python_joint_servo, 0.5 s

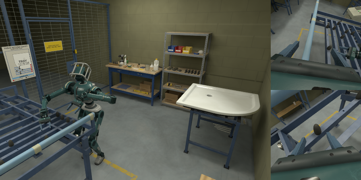R joints 74 29 -85 80 -98 29 -5, 623 -2 95, 48 67 -57, 80 -59 -2, 71. L joints 103 77 -81 130 -119 66 55, 493 278 319, 85 -9 -52, -10 -99 1, 110. Torso joints 390. Base. Camera 1512 1528 1141, -82 -43 -37, -46 89 0
right.servo_j([1.287, 0.501, -1.490, 1.391, -1.713, 0.505, -0.092])
right.gripper.move(0.071)
left.servo_j([1.798, 1.336, -1.415, 2.271, -2.072, 1.155, 0.952])
left.gripper.move(0.110)
torso.move(0.390)
base.move(0.000, 0.000, 0.000)

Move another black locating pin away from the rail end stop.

right.servo_j([1.279, 0.428, -1.484, 1.284, -1.683, 0.504, -0.149])
left.servo_j([1.797, 1.336, -1.415, 2.271, -2.071, 1.153, 0.952])
